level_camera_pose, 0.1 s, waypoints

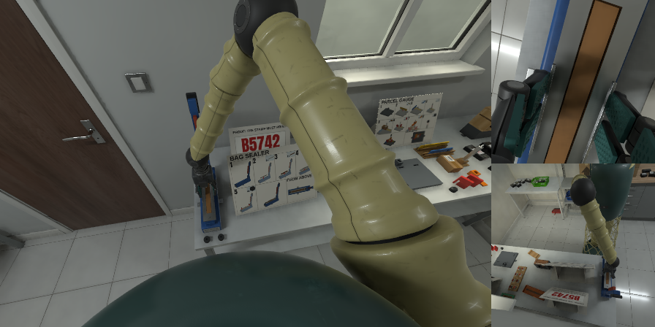R -179 751 485, 0 100 0, 98 0 19, 54. Base. Head -8 49. Camera 849, 0 76 65, 100 0 0
R455688371500600500598500519054 B500500500 E500500

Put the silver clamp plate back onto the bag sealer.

R455689371500600500598500519046 E499499
